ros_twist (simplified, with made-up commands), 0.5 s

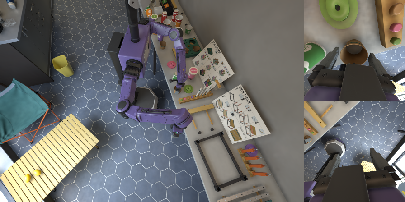R 412 -574 432, 0 0 -100, 0 -100 0, 94. L 444 -82 55, 0 0 -100, -13 -99 0, 94. Base. Camera 306 -788 1264, -7 40 -91, 99 17 0

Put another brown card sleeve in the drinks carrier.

right_twist: {linear: {x: 0.000, y: 0.000, z: 0.000}, angular: {x: 0.00, y: 0.00, z: 0.00}}
right_gripper: {position: 0.094}
left_twist: {linear: {x: -0.001, y: 0.001, z: 0.002}, angular: {x: 0.00, y: 0.00, z: 0.00}}
left_gripper: {position: 0.073}
cmd_vel: {linear: {x: 0.000, y: 0.000}, angular: {z: 0.000}}
